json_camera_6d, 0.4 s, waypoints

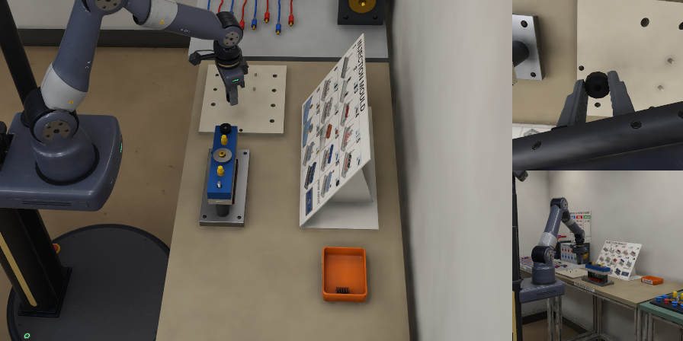R -64 -197 2003, 4 64 76, -31 -72 62, 27. Base. Camera 1523, -4 -64 -77
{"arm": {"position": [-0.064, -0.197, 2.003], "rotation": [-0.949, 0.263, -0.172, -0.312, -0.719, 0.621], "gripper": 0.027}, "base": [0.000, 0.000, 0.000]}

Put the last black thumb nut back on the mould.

{"arm": {"position": [-0.070, -0.193, 1.913], "rotation": [-0.542, 0.655, -0.527, -0.839, -0.394, 0.374], "gripper": 0.017}, "base": [0.000, 0.000, 0.000]}
